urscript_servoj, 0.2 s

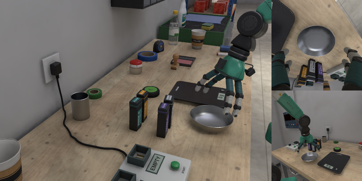R joints 44 -3 139 27 31 -151, 331 -182 89, 35 -2 -94, 8 100 1, 126, tips 18 -82 141, 18 80 142, -18 80 142, -18 -80 142. Torso joints 735. Camera 851 391 484, -35 -82 -44, -92 38 1
servoj([0.7675, -0.0462, 2.4229, 0.4630, 0.5328, -2.6312])
rq_move(0)
set_thumb([0.018, -0.082, 0.141])
set_index([0.018, 0.080, 0.142])
set_middle([-0.018, 0.080, 0.142])
set_ring([-0.018, -0.080, 0.142])
set_torso([0.735])

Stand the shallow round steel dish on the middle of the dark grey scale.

servoj([0.7729, -0.0463, 2.4212, 0.4488, 0.5339, -2.6291])
set_thumb([0.018, -0.084, 0.140])
set_index([0.018, 0.084, 0.140])
set_middle([-0.018, 0.084, 0.140])
set_ring([-0.018, -0.084, 0.140])
